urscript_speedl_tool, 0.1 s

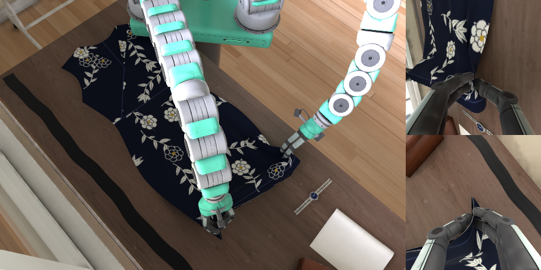R 62 1014 177, 11 91 -39, -97 1 -26, 0, tips 0 -10 146, 12 7 147, -12 5 146. L 304 1063 436, -56 74 -37, 62 67 41, 0, tips 0 8 146, 12 -7 147, -12 -12 148. Camera 1878, 1 91 42, 100 -2 0

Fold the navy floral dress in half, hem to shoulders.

speedl(in_tool([0.002, -0.002, -0.014, 0.00, 0.00, 0.00]), a=5) # right
rq_move(255) # right
set_thumb([0.000, 0.000, 0.000]) # right
set_index([0.000, 0.000, 0.000]) # right
set_middle([0.000, 0.000, 0.000]) # right
speedl(in_tool([0.002, 0.015, 0.006, 0.00, 0.00, 0.00]), a=5) # left
rq_move(255) # left
set_thumb([0.000, 0.000, 0.000]) # left
set_index([0.000, 0.000, 0.000]) # left
set_middle([0.000, 0.000, 0.000]) # left
